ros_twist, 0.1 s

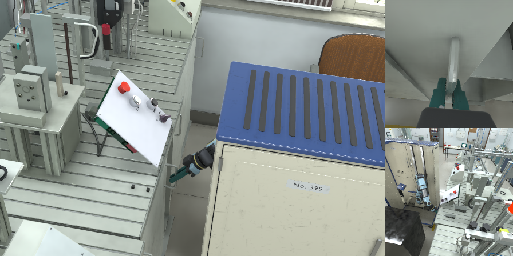R 552 -353 652, 65 1 -76, 1 -100 0, 9. Camera 350 978 2044, 8 -76 -64, -98 -16 7

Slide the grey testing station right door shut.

twist: {linear: {x: 0.002, y: -0.087, z: 0.000}, angular: {x: 0.00, y: 0.00, z: 0.00}}
gripper: {position: 0.000}
